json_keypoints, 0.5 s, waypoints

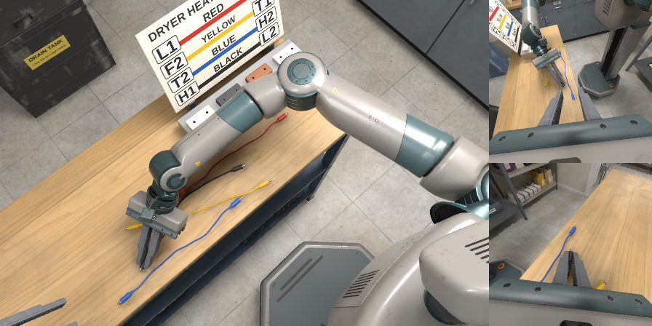R 493 331 17, -25 66 -71, 94 35 0, 11. L 469 486 206, -12 -69 -71, -99 17 0, 38. Base. Camera 248 229 1008, 25 -23 -94, -68 -73 0
{"right": {"points": [523.0, 251.8, 101.9, 478.5, 325.7, 17.0, 507.3, 336.5, 16.9]}, "left": {"points": [483.0, 569.8, 290.7, 440.0, 491.4, 205.6, 497.1, 481.4, 205.7]}, "base": [0.0, 0.0, 0.000]}

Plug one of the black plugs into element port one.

{"right": {"points": [526.9, 240.6, 127.5, 486.4, 315.8, 42.5, 505.1, 323.1, 42.5]}, "left": {"points": [491.0, 559.1, 288.6, 448.0, 480.7, 203.5, 505.1, 470.7, 203.6]}, "base": [-0.1, -0.3, 0.000]}
